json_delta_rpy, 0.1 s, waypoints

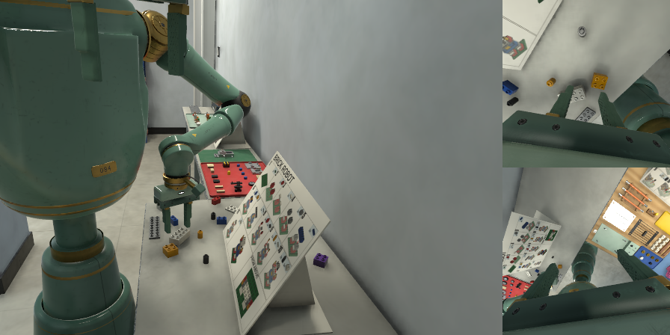R 451 -147 528, 0 0 -100, 0 -100 0, 110. L 172 188 74, 0 0 -100, -32 -95 0, 48. Base. Camera 797 -432 567, -51 79 -34, 83 55 6

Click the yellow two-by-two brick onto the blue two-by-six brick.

{"right": {"position": {"x": -0.1, "y": 0.0, "z": -0.4}, "rotation": {"roll": -0.1, "pitch": -0.1, "yaw": 0.0}}, "left": {"position": {"x": 2.1, "y": -29.7, "z": -10.6}, "rotation": {"roll": 0.0, "pitch": 0.1, "yaw": 1.5}}, "base": {"forward": 0.3, "left": 0.0, "turn_left": 0.0}}
